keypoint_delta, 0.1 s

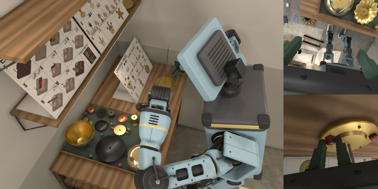R 230 1223 1319, -52 85 -13, 25 0 -97, 20. L 65 864 594, 0 100 0, 26 0 97, 110. Base. Camera 1274, -1 74 67, 100 1 0

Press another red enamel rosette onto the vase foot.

R498500499505500481495500519 L500500500 B500500500
